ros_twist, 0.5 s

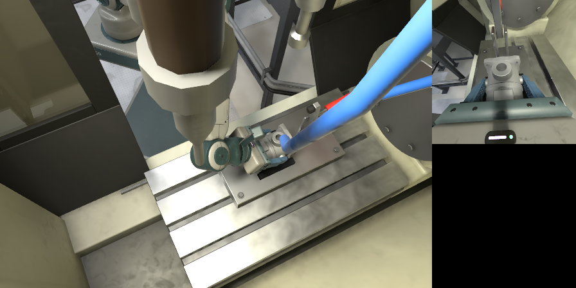R 353 580 91, -58 59 -57, 71 70 0, 78. Camera 770 564 943, -40 -14 -91, -33 94 0

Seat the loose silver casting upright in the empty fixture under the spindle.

twist: {linear: {x: 0.001, y: -0.001, z: -0.021}, angular: {x: 0.00, y: 0.00, z: 0.00}}
gripper: {position: 0.068}
